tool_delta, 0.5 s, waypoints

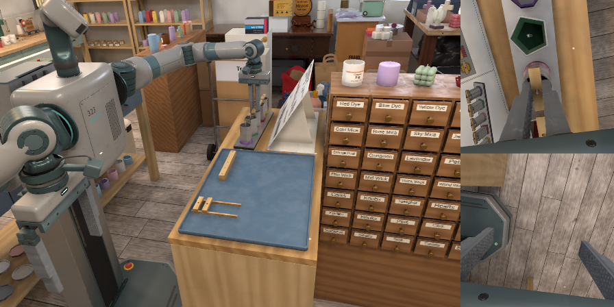R -318 477 467, 0 100 0, -18 0 -98, 128. L 77 606 1441, 0 100 0, -95 0 31, 15. Camera 715, -3 50 86, 100 6 0

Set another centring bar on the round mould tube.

R500500500500500500500 L500500501500500500512
